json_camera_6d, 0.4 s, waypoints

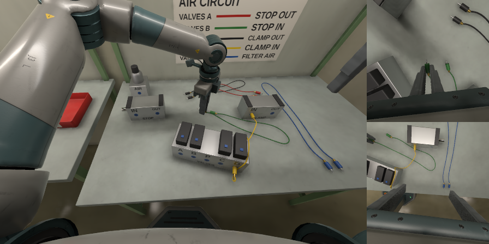R 424 -83 318, 0 63 77, 100 1 -1, 128. L 89 -54 615, 1 62 78, 52 -67 53, 13. Base. Camera 1319, 0 -63 -77
{"right": {"position": [0.424, -0.083, 0.318], "rotation": [0.016, -0.773, 0.634, 1.000, 0.013, -0.010], "gripper": 0.128}, "left": {"position": [0.089, -0.054, 0.615], "rotation": [-0.852, -0.406, 0.330, 0.523, -0.668, 0.530], "gripper": 0.013}, "base": [0.000, 0.000, 0.000]}

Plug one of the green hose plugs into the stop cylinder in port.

{"right": {"position": [0.423, -0.084, 0.318], "rotation": [0.016, -0.774, 0.633, 1.000, 0.011, -0.012], "gripper": 0.128}, "left": {"position": [-0.067, -0.024, 0.591], "rotation": [-0.540, -0.649, 0.536, 0.842, -0.418, 0.342], "gripper": 0.000}, "base": [0.000, 0.000, 0.000]}
